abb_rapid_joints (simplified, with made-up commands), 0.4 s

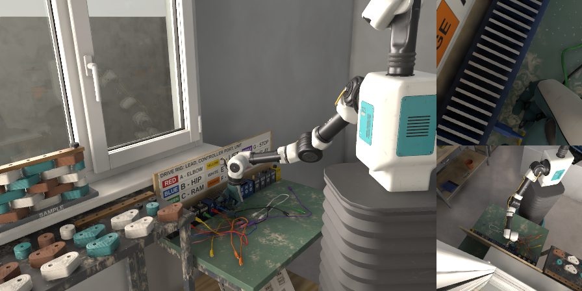R joints 19 38 52 -144 66 -58, 485 -472 38, 63 28 -72, -54 -51 -67, 25, tips 16 19 106, 16 75 107, 6 44 74, -10 40 66, -21 39 59. Torso joints 385. Base. Camera 469 944 783, 1 -95 -30, -100 0 -4
MoveAbsJ [19.3,38.0,51.8,-143.7,66.1,-58.0], v10, fine, tool0;
g_MoveTo 25.4;
Set_thumb [16.0,18.8,106.5];
Set_index [16.3,74.7,107.2];
Set_middle [6.4,43.8,74.3];
Set_ring [-10.2,40.3,66.1];
Set_little [-21.4,39.0,59.0];
Set_torso [385.3];
Set_base [0.0,0.0,0.0];

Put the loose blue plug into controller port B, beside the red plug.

MoveAbsJ [3.6,46.8,61.1,-119.6,56.0,-54.7], v300, fine, tool0;
g_MoveTo 25.1;
Set_thumb [15.9,19.1,106.9];
Set_index [16.3,74.6,107.3];
Set_middle [6.4,43.8,74.4];
Set_ring [-10.3,40.5,65.7];
Set_little [-20.8,39.1,59.6];
